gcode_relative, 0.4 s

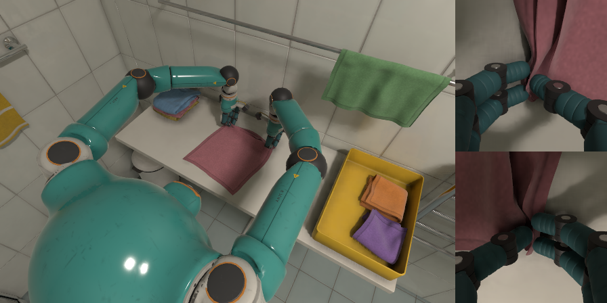R 599 -32 876, 0 2 -100, 100 5 0, 0, tips 0 -8 143, 12 8 145, -12 8 145. L 601 170 878, 1 0 -100, -100 -6 -1, 0, tips 0 7 143, 12 -9 146, -12 -9 146. Base. Camera -11 -280 1667, 48 37 -79, 58 -81 -2

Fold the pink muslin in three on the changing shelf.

T1 G91 G1 X-2.9 Y0.3 Z9.4 A2.9 B-3.9 C-0.1 S0.0
T2 G91 G1 X-1.4 Y0.5 Z9.6 A-2.0 B-4.4 C-0.2 S0.0
T2 M100 (middle) 0.0 1.0 -0.5
